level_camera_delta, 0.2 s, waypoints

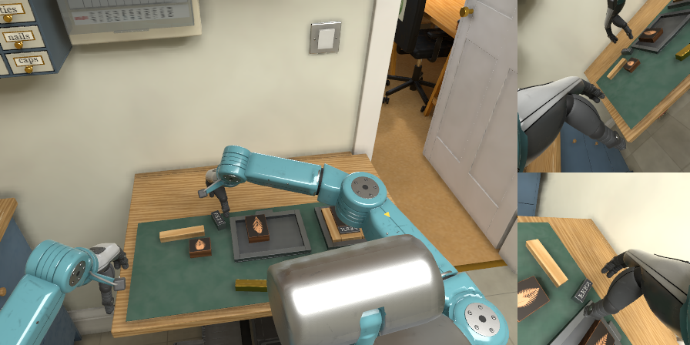R -125 751 798, 1 100 0, -44 0 90, 74, tips 15 2 125, 21 91 126, 4 92 125. L -310 697 501, 0 100 0, 2 0 -100, 89, tips 15 5 125, 21 -99 126, 4 -99 125. Camera 1729, -2 63 77, 100 3 0

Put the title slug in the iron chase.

R490524504500499501499t500500500i500500500m500500500 L501500500500499500501t500500500i500500500m500500500
